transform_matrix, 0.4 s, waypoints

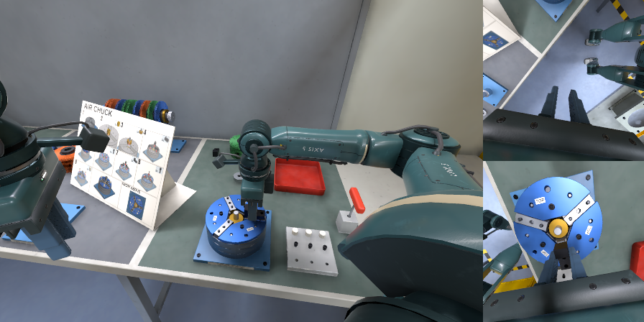R 392 -310 101, 0 0 -100, 71 -70 0, 22. L 399 30 259, 0 0 -100, -96 27 0, 22. Base. Head -37 34. Camera 100 -53 522, 66 -50 -57, -60 -80 0
right matrix: 0.703 0.712 -0.003 0.392 0.712 -0.703 -0.002 -0.310 -0.003 0.000 -1.000 0.101; gripper: 0.022
left matrix: -0.267 -0.964 0.003 0.399 -0.964 0.267 0.000 0.030 -0.001 -0.003 -1.000 0.259; gripper: 0.022
base: 0.000 0.000 0.000
head: -0.648 0.602

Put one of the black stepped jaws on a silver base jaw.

right matrix: 0.703 0.711 0.010 0.392 0.711 -0.703 0.000 -0.310 0.006 0.007 -1.000 0.095; gripper: 0.000
left matrix: -0.267 -0.964 0.006 0.400 -0.964 0.267 0.010 0.030 -0.011 -0.003 -1.000 0.259
base: 0.000 0.000 -0.001
head: -0.640 0.602
